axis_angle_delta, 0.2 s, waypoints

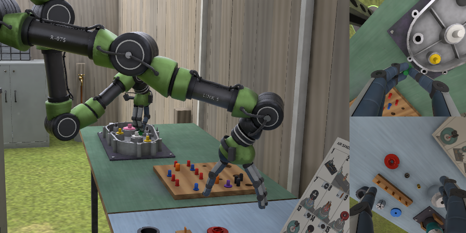R 706 -237 134, 0 -1 -100, 94 -34 0, 126, tips 0 -75 146, 12 74 147, -12 74 147. L 346 477 131, -3 -7 -100, 36 93 -8, 0, tips 0 10 145, 12 -6 147, -12 -9 146. Base. Camera 668 -1392 567, -10 97 -20, 99 11 3

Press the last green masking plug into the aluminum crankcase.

right position: 0.0 0.0 0.0
left position: -3.3 2.6 -0.4; rotation: 0.06 0.09 0.99 5.0; thumb: 0.0 -0.4 -0.2; index: 0.0 0.3 -0.2; middle: 0.0 0.4 -0.1
base: 0.0 0.0 0.0
